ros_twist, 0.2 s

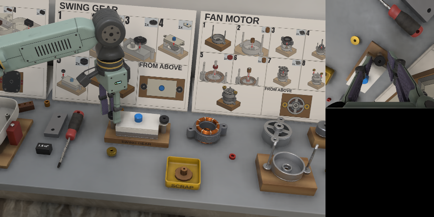R 685 -331 77, 0 0 -100, 90 43 0, 37. Camera -65 -363 686, 78 -11 -62, -10 -99 5

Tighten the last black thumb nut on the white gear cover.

twist: {linear: {x: 0.000, y: -0.001, z: 0.016}, angular: {x: 0.00, y: 0.00, z: 0.00}}
gripper: {position: 0.037}
